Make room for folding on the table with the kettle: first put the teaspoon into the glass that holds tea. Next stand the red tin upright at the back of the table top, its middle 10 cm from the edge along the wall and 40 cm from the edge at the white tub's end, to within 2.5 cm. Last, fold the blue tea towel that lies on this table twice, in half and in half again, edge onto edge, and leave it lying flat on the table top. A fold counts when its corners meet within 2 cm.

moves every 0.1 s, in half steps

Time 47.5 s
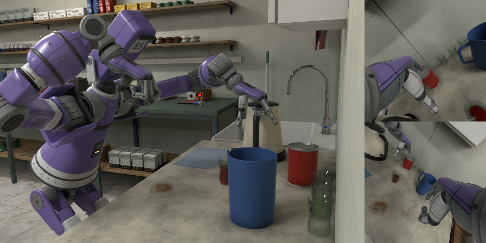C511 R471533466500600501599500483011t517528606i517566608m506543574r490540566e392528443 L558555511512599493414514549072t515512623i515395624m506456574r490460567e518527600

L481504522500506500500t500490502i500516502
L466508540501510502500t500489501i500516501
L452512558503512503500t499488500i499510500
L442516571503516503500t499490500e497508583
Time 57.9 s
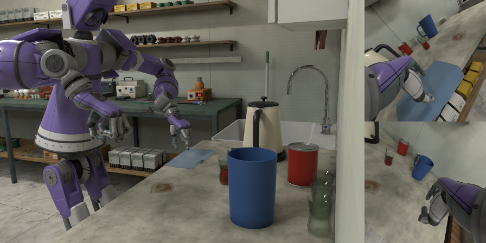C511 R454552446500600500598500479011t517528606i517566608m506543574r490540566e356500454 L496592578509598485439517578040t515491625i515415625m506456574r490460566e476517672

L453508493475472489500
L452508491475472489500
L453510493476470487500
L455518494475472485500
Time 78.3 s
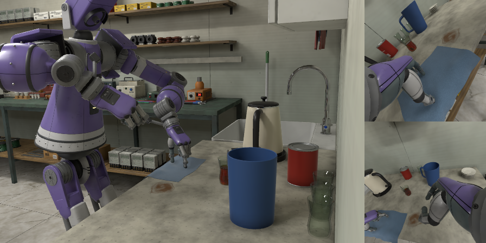C511 R467543477525568569583521449011t517528606i517566608m506543574r490540566e359500453 L493600553500600500439500579044t515494624i515412625m506456574r490460566e490534645

R536450569595542505500
R537446560602544510500
R539442550610548518500
R539444537615550524500
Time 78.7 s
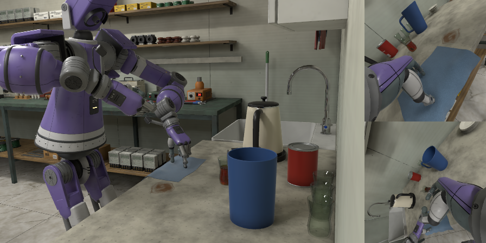C511 R476529489549510586563565457011t517528606i517566608m506543574r490540566e362500452 L493600553500600500439500579044t515494624i515413626m506456574r490460566e489534646

R540452524620550530500
R537462509624550535500 Li500499499
R536474497627550541500
R534490487627548545500
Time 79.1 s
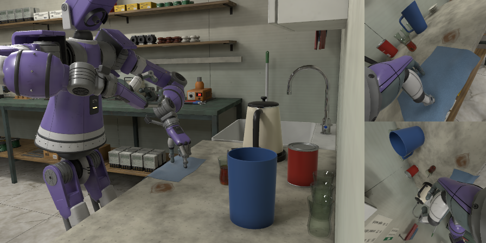C511 R485520489580463547534593516011t517528606i517566608m506543574r490540566e365500450 L493600553500600500439500579044t515493624i515412625m506456574r490460566e489534646

R531504481627550547500
R528518476625550546500
R526530475625552546500 Li500501500
R518544476621554548500
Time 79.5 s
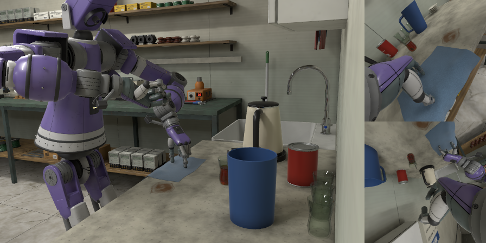C511 R491524482596474490525564573011t517528606i517566608m506543574r490540566e370502449 L493600553500600500439500579044t515493624i515412625m506456574r490460566e490534645

R509554482617554547500 Lt500501500
R500562491612554547500e524504495
R491570500610554546500e522506496 Li499501500
R484570508600554544500e522506496
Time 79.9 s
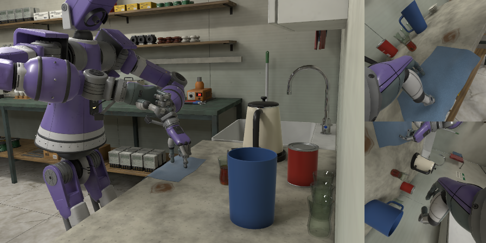C511 R491538478583531454546505588011t517528606i517566608m506543574r490540566e374503448 L493600553500600500439500579044t515494624i515412625m506456574r490460566e490534645

R474572516593554543500
R471568522584552543500
R466560527574550541500
R465554529566548538500 Li501501501
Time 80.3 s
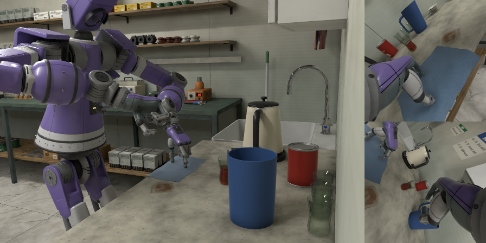C511 R482556484545583467582477552011t517528606i517566608m506543574r490540566e379505448 L493600553500600500439500579045t515494624i514413625m506456574r490460566e490534645

R464548532558544535500
R467540529550540532500
R468534526542536529500
R473526523531530525500
